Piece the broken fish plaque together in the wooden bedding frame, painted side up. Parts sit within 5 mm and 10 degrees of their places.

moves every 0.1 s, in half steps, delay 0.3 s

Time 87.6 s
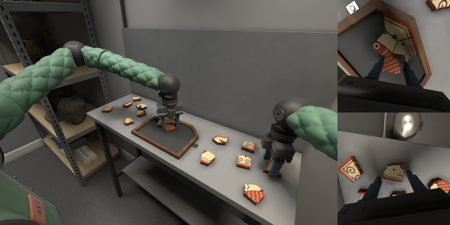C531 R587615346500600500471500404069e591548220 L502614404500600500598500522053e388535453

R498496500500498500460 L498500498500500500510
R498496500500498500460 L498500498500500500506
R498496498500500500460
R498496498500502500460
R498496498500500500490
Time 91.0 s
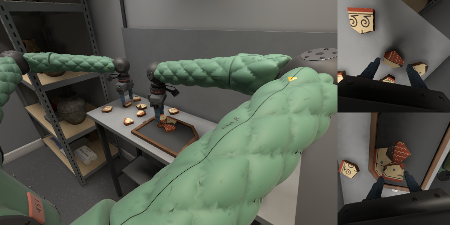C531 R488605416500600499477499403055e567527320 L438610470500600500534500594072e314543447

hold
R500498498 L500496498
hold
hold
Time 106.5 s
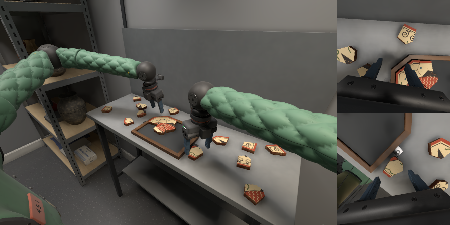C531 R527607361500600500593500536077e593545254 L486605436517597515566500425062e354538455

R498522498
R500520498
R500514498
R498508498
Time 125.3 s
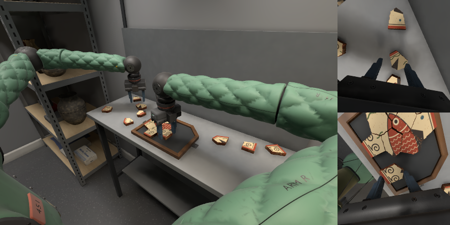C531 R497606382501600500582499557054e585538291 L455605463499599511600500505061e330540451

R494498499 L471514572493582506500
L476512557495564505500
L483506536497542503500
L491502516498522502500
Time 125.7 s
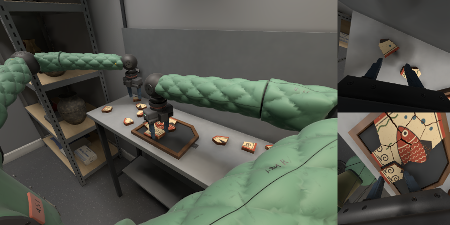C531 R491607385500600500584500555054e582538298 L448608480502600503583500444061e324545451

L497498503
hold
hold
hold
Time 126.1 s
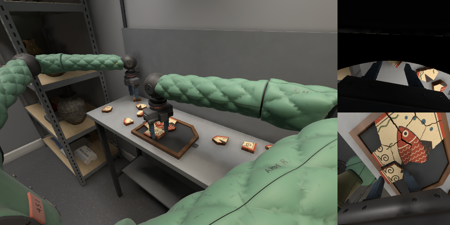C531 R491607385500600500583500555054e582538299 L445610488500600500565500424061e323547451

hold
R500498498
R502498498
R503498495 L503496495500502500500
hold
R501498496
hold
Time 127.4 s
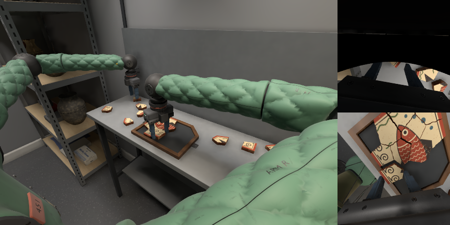C531 R491608385500600500583500555054e582538298 L445610487500600500564500423061e324547451

R500506498 L499512496
R500506500 L499508496
R500504500
R500506500 L502500498
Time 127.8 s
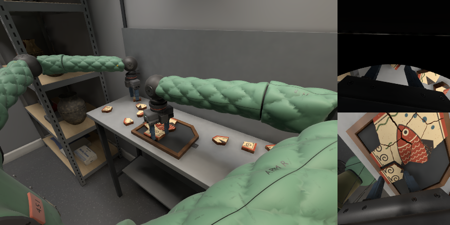C531 R491609385500600500583500555054e582539298 L445613488500600500564500423061e324548451

R500508498 L502498498
R500508498
R500506498
R500504498
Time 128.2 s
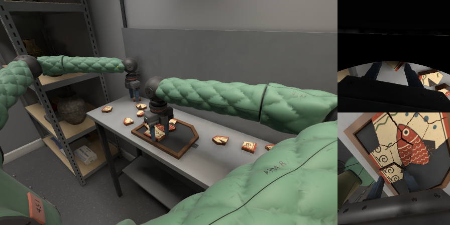C531 R491611385500600500583500555054e582540299 L445615487500600500564500423061e324549451

R500502498
hold
hold
R500500498500500500510 L500496498500500500460
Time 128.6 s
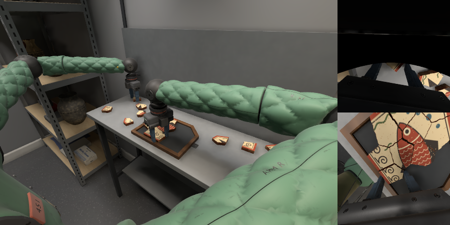C531 R491613385500600500583500555054e582542300 L445615487500600500564500423061e324549451

R500500498500500500506 L500496498500500500460
L500496498500500500460
L500496498500500500460
L502496498502500500490
L502496498502500500490
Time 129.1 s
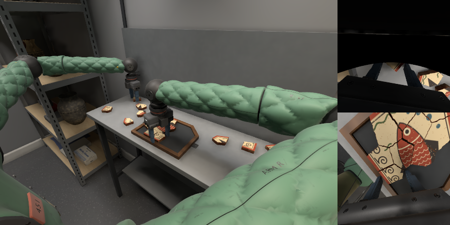C531 R491613385500600500583500555062e582542300 L445615487500600500564500423048e324549451

R500496498 L499492496500500500490
R500490498 L499482496
R502478498 L502466498e515488503
R503466495 L501450496e513482501
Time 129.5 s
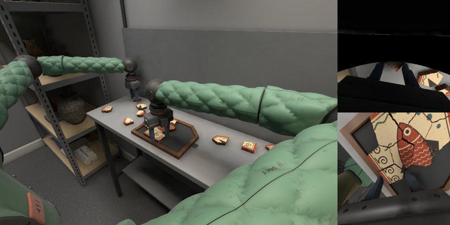C531 R491613385500600500583500555060e582542300 L445615487500600500564500423047e324549451

R513466485500514500500 L511446483500490500500e521480504
R530474469500534500500 L527460465500476500500
R556484449500556500513 L551474444500458502500
R582492427500580500500e534500394 L571486421500440500500
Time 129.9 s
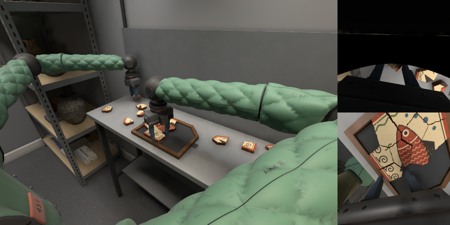C531 R491609385500600500583500555060e582540299 L445609487500600500564500423047e324546451

R596496414500594500500e535500371 L584492406500430500500
R597496411502600500500e530506365 L587494401500426500500
R595498412500600500500e522516366 L585496404500426500500
R597498411500600500500e515520362 L585498404500426498500
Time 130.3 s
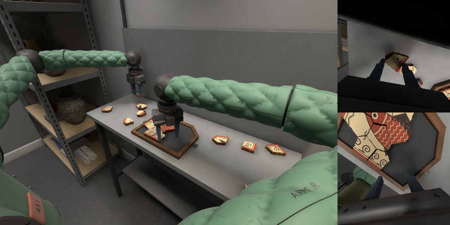C531 R500606378500600500596500527060e587538282 L453604479500600500580500440047e331542452

R599498411500600500500e508522357 L587498403500424498500
R599498411500602500500e501524363 L587498403500424500500e605476502
R597500411498600500500e492530369 L585496404500426500500e606474499
R597504411498600500500e486536372 L585496404500424498500e609476495
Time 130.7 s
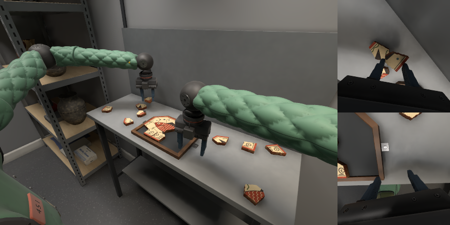C531 R524606356500600501584500446073e592540251 L474603456500600500600500498047e347537454

R594510416500598500500e480538381 L585500404500424498500e612480490
R584512424500588498500 L584504408500426498500e614482485
R570512436498574498500 L580510409500428500500e615486481
R548508457500552500500 L574512416500432500500e608490478
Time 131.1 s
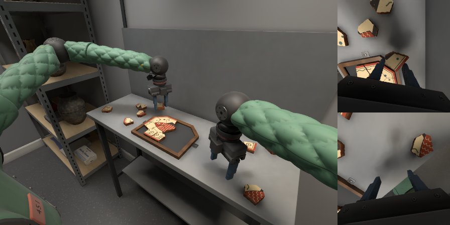C531 R545607337499600500524500403073e590546219 L493603435500600500585500552047e369530454

R527504476500532498500 L560512429500444498500e591492478
R508500490500512498500 L539508455500462498500e562498484
L519504475500478498500
L508500488500490498500
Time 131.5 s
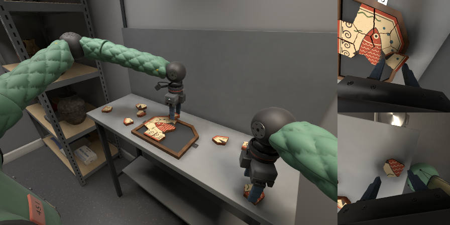C531 R560610324499600500473500404073e585553199 L509605417499600500552500585047e392526449

R498496500
hold
hold
hold
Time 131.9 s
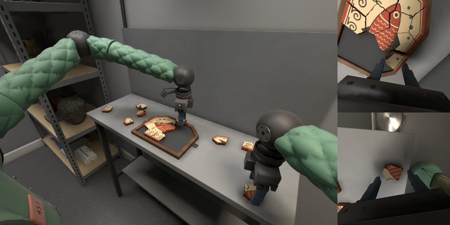C531 R562610322500600500464500407073e585553198 L517607408500600500529500596047e399524447

hold
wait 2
R496494501 L494498501
R495494503 L495498503
hold
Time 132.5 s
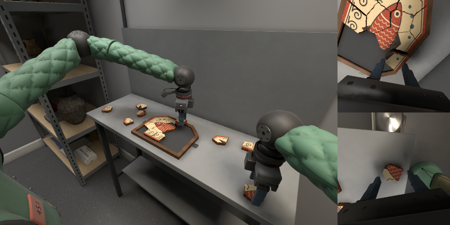C531 R562610322500600500464500407073e585553198 L517607408500600500529500596047e400524447

hold
hold
R498500498
R498504498 L496500501
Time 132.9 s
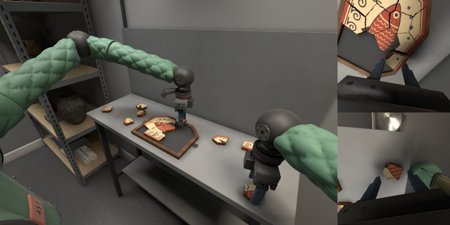C531 R562610323500600500464500407073e585553198 L517607408500600500529500596047e399524447

R498510500 L496502501
R496516501 L498504500
R496516501 L498506500
R498514498 L498506498
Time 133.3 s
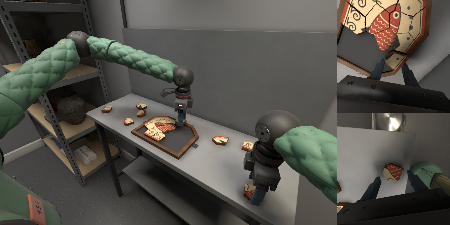C531 R562611322500600500464500407073e585553198 L517608408500600500529500596047e399525447

R498508498 L496504499
R498504498 L494504499
R498500500 L494506499
L496508501
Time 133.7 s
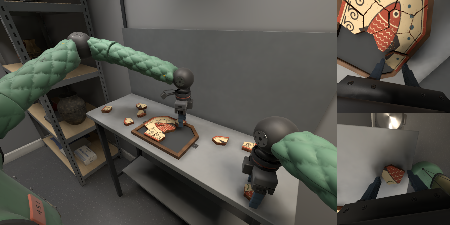C531 R562615322500600500464500407073e585554198 L517610408500600500529500596047e399525448

L498508500
R498498498 L498506500
L498504500
hold
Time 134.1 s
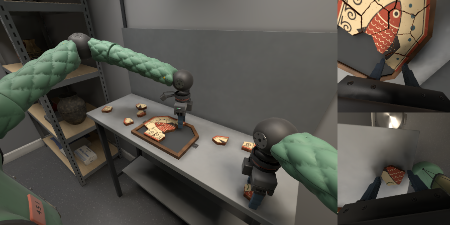C531 R562616323500600500464500407073e585555199 L516611408500600500529500596047e399527448

L496500501
hold
hold
R496496501500502500460 L498500500500500500510
R496496501500502500460 L498500500500500500506
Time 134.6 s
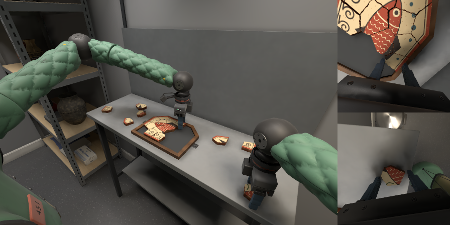C531 R562616322500600500464500407073e585555198 L516613409500600500529500596047e399527448

R498496500500500500460
hold
hold
hold
hold
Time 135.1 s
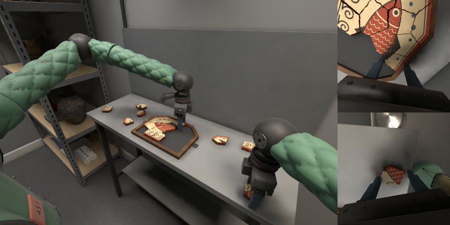C531 R562616323500600500464500407073e585555199 L516613409500600500529500596057e399527448

R498498498500500500490
R498492498500500500490 L498496498
R498482498500500498490 L498490498
R496468501 L496478501500498500500
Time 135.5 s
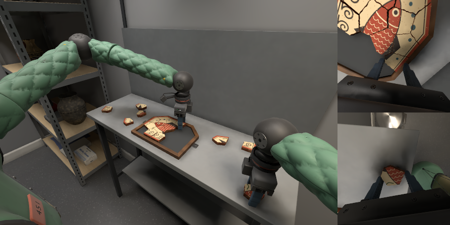C531 R562616323500600500464500407060e585555199 L516613409500600500529500596053e399527448

R494452501500498500500 L494466501
R487448513500484500500 L483466508500488500500
R472458531500464500500 L464474522500468500500
R453474555500438500500e521466579 L438484542500442500507e442486508
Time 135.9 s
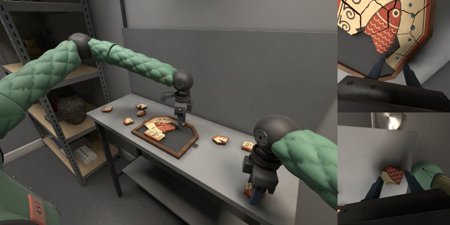C531 R562614322500600500464500407060e585554198 L516612409500600500529500596053e399526448

R433486578500410500500e526462609 L413492560500418500500e418482510
R421492589500396498500e526466627 L400496567500406500500e404488511
R418496594500390500500e522472638 L395496570500402500500e397492508
R417498596500388500500e515476642 L393498571500398500500e397494504
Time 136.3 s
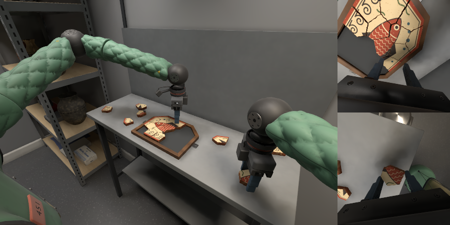C531 R557605329500600500490500400060e588549207 L509606414500600500505500600054e390523449

R416498594500386500500e509480643 L393504571500396500500e398498500
R416496594500386500500e501486643 L396510568500402500500e405506498
R419496596500386500500e495492644 L403512564500408502500e414514498
R419500596500388500500e488500642 L421512550500426502500e434514498
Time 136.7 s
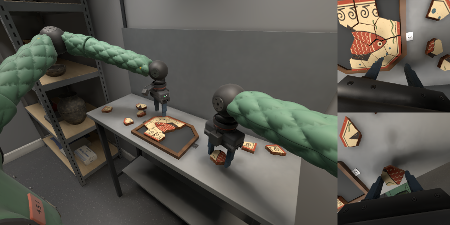C531 R540604349500600500564500423060e592542235 L488606429500600500438500578060e366519450

R419506596500388502500e480506642 L444510535500448500500e456510497
R421508589502392502500e476512632 L467504519500470500500
R428512581502398500500e472514623 L485500507500486502500
R443512566502418500500
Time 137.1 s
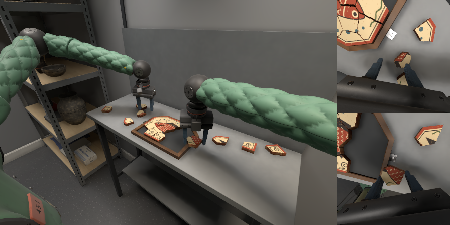C531 R525604367500600500599499487059e591539265 L470608441500600500404500528060e346521449

R461508545502442502500
R477502526502466502500 L502496498
R490500508500486500500
hold
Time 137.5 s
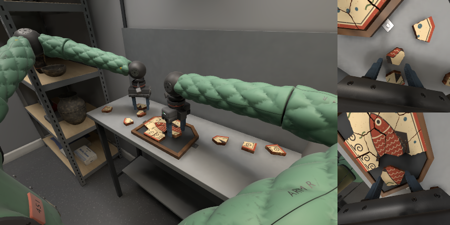C531 R507607388500600499576500565059e586540290 L463610445500600500400500509060e341521449

hold
hold
hold
hold
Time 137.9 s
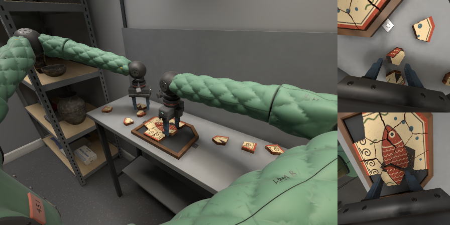C531 R504608392500600500564500576059e584542295 L463610446500600500400500509060e341521449

R503498493 L503496495
L503496493
R503498495
hold
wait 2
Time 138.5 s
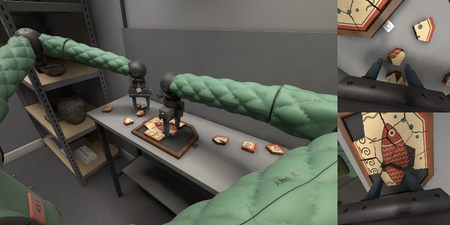C531 R505608391500600500565500576059e584542294 L464610445500600500400500509060e342520449

L502500498
R502500498502502500500 L502504498
R502502498 L500512498
R502504498500502500500 L500516498
R500506498 L500516498
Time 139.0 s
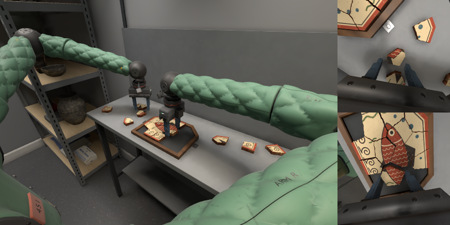C531 R505608391500600500565500576059e584542294 L464610445500600500400500509060e342521449

R500506498 L499514496
R499504496 L499508496
R499504496 L500504498
R498506498
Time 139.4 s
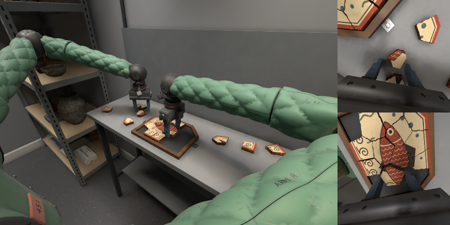C531 R505610391500600500566500575059e584543294 L464614445500600500400500509060e343522449

R500508498
R500506498
R498506498
R498504498
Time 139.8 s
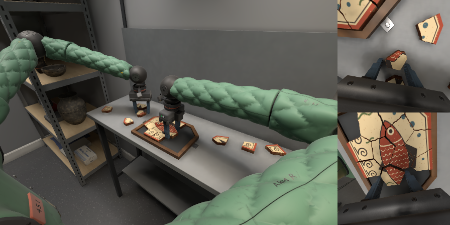C531 R505612392500600500566500575059e585544295 L464616445500600500400500509060e343523450

R498502498
R499500496
hold
hold
